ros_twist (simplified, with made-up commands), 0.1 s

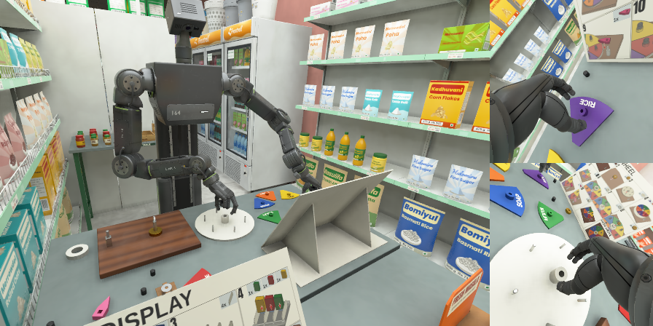R 341 47 61, 0 0 -100, 77 64 0, 46, tips 13 10 104, 20 68 106, 5 69 105, -8 34 56, -18 33 50. L 401 441 48, -1 0 -100, -50 -86 0, 50, tips 13 -8 104, 20 -71 105, 5 -70 106, -8 -33 55, -18 -33 50. Base. Camera 1103 -332 540, -81 49 -32, 51 86 3

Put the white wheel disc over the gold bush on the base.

right_twist: {linear: {x: -0.001, y: -0.010, z: -0.084}, angular: {x: 0.00, y: 0.00, z: 0.00}}
right_gripper: {position: 0.042}
right_thumb: {thumb_x: -0.001, thumb_y: 0.042, thumb_z: 0.000}
right_index: {index_x: 0.000, index_y: -0.032, index_z: 0.000}
right_middle: {middle_x: 0.000, middle_y: -0.032, middle_z: 0.000}
right_ring: {ring_x: 0.000, ring_y: 0.000, ring_z: 0.000}
right_little: {little_x: 0.000, little_y: 0.000, little_z: 0.000}
left_twist: {linear: {x: 0.000, y: 0.000, z: 0.000}, angular: {x: 0.00, y: 0.00, z: 0.00}}
left_gripper: {position: 0.050}
left_thumb: {thumb_x: 0.000, thumb_y: 0.000, thumb_z: 0.000}
left_index: {index_x: 0.000, index_y: 0.000, index_z: 0.000}
left_middle: {middle_x: 0.000, middle_y: 0.000, middle_z: 0.000}
left_ring: {ring_x: 0.000, ring_y: 0.000, ring_z: 0.000}
left_little: {little_x: 0.000, little_y: 0.000, little_z: 0.000}
cmd_vel: {linear: {x: 0.000, y: 0.000}, angular: {z: 0.00}}
